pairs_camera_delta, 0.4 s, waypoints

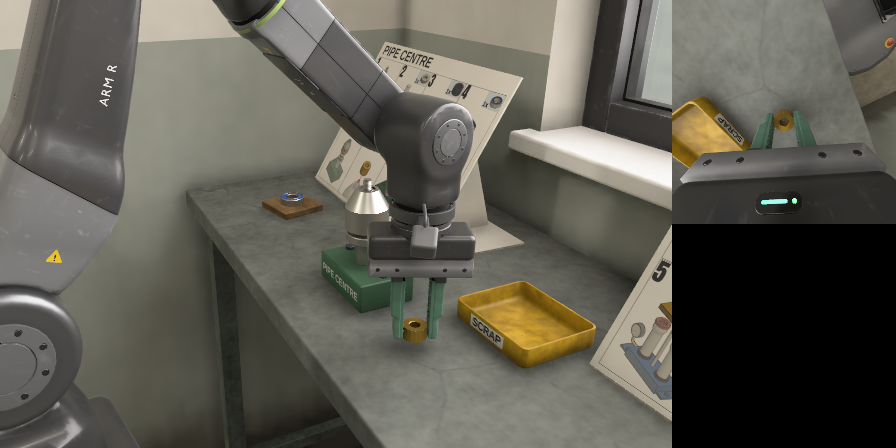R 90 116 729, 0 92 39, -100 -1 1, 28. Base. Camera 425, 0 -92 -39

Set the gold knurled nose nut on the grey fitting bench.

position x=+0 y=+3 z=+1 rotation rx=+0.0 ry=+2.3 rz=+1.0 grip=-28 | base forward=+0 left=+0 turn_left=+0.0
